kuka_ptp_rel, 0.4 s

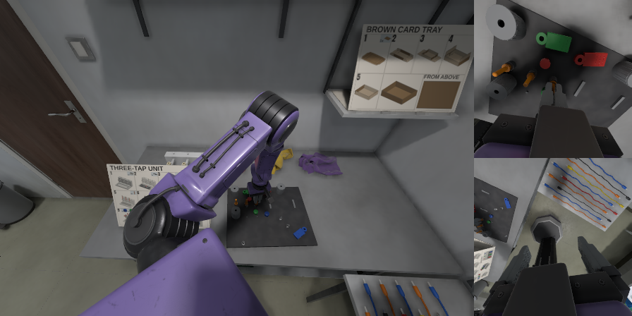R joints 168 33 40 112 -3 -99 76, 392 -161 492, 0 0 -100, 0 -100 0, 94. L joints 117 3 -15 105 47 -20 21, 432 352 65, 0 0 -100, 91 -41 0, 6. Torso joints 824. Base. Head 53 45. Camera 99 65 782, 42 56 -71, 80 -60 0

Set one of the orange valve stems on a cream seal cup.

R: PTP_REL {A1 0.13, A2 0.11, A3 -0.03, A4 0.15, A5 -0.02, A6 0.00, A7 0.03}
L: PTP_REL {A1 3.51, A2 -1.26, A3 -0.96, A4 2.42, A5 -0.14, A6 -1.76, A7 1.12}
L: GRIP(0.3)
